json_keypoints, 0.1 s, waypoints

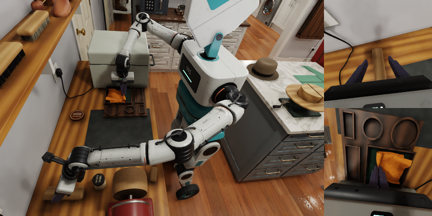R 417 -273 46, -2 -12 -99, 99 -16 0, 3. L 747 275 87, 46 -13 -88, -26 -96 0, 78. Base. Camera 529 623 830, -29 -65 -71, -95 30 11
{"right": {"points": [419.8, -258.7, 164.8, 406.1, -271.2, 45.7, 428.9, -274.9, 45.7]}, "left": {"points": [691.4, 290.2, 192.5, 733.7, 227.9, 87.1, 759.5, 322.1, 87.1]}, "base": [0.0, 0.0, 0.000]}

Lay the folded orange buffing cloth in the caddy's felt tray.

{"right": {"points": [413.8, -257.0, 157.8, 401.3, -269.7, 38.7, 421.0, -273.0, 38.7]}, "left": {"points": [691.0, 289.6, 192.9, 734.0, 227.8, 87.6, 759.0, 321.9, 87.5]}, "base": [0.0, 0.0, -0.001]}
